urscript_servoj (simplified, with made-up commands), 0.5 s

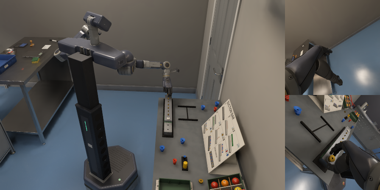R joints -28 68 94 64 -107 -86 104, 465 -341 934, 0 2 -100, -74 -67 -1, 32, tips 15 24 124, 24 70 125, 6 71 125, -10 40 62, -22 39 55. L joints 85 76 -60 109 56 -98 43, 426 452 1183, 0 -1 -100, -82 -57 0, 96, tips 15 12 123, 21 -106 124, 4 -106 125, -13 -107 122, -28 -104 102. Torso joints 690. Base. Camera -975 -1102 2023, 67 48 -56, 57 -82 -2
right: servoj([-0.4886, 1.1951, 1.6333, 1.1158, -1.8750, -1.4990, 1.8160])
right: rq_move(170)
right: set_thumb([0.015, 0.024, 0.124])
right: set_index([0.024, 0.070, 0.125])
right: set_middle([0.006, 0.071, 0.125])
right: set_ring([-0.010, 0.040, 0.062])
right: set_little([-0.022, 0.039, 0.055])
left: servoj([1.4786, 1.3290, -1.0414, 1.9014, 0.9809, -1.7033, 0.7581])
left: rq_move(0)
left: set_thumb([0.015, 0.012, 0.123])
left: set_index([0.021, -0.106, 0.124])
left: set_middle([0.004, -0.106, 0.125])
left: set_ring([-0.013, -0.107, 0.122])
left: set_little([-0.028, -0.104, 0.102])
set_torso([0.690])
set_base([0.000, 0.000, 0.0000])

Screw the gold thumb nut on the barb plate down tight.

right: servoj([-0.8242, 1.1246, 1.7769, 1.6106, -1.5061, -0.8806, 0.7044])
right: rq_move(168)
right: set_thumb([0.014, 0.024, 0.124])
right: set_middle([0.007, 0.071, 0.125])
right: set_ring([-0.010, 0.040, 0.065])
right: set_little([-0.021, 0.039, 0.059])
left: servoj([1.4750, 1.3305, -1.0414, 1.9001, 0.9807, -1.7042, 0.7603])
set_base([0.000, 0.000, 0.0001])
